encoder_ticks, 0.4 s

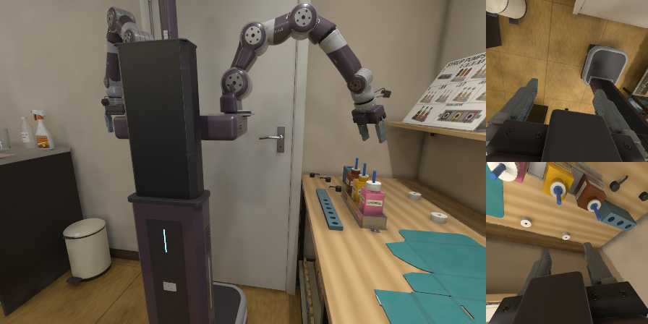R joints 88 24 38 79 46 21 105, 129 -688 286, 28 -39 -88, 81 59 0, 56. L joints 61 1 38 113 0 29 -61, 195 446 298, 0 0 -100, 0 -100 0, 94. Torso joints 837. Base. Camera -788 -369 394, 95 19 -23, 19 -98 -1
3053,2320,2484,2945,2572,2290,3241,56,2745,2056,2476,3330,2047,2379,1352,94,837,0,0,2048

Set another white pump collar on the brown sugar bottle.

3055,2316,2485,2947,2573,2292,3237,56,2749,2055,2476,3331,2047,2378,1347,94,837,66,-81,2047
